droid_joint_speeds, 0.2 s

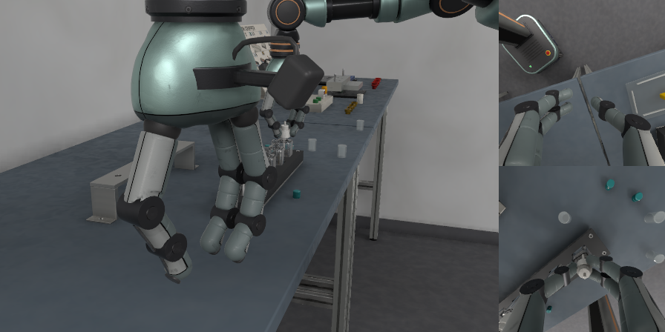R joints -13 37 100 36 -85 148, 356 -415 931, 0 0 -100, -79 -62 0, 12, tips 0 -14 145, 12 14 146, -12 16 146. L joints 2 22 107 23 -108 -120, 421 333 1013, 0 0 -100, 60 80 0, 26, tips 0 22 146, 12 -21 146, -12 -21 147. Torso joints 925. Base. Camera 374 656 1164, 5 -96 -28, -100 -5 0

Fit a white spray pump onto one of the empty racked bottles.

[-0.02, 0.02, 0.01, 0.02, 0.06, 1.31, 1.00, 0.000, 0.000, 0.000, 0.000, 0.000, 0.000, 0.000, 0.000, 0.000, 0.00, 0.00, 0.00, 0.00, 0.00, 0.00, 0.79, 0.000, 0.000, 0.000, 0.000, 0.000, 0.000, 0.000, 0.000, 0.000, 0.000, 0.000, 0.000, 0.00]
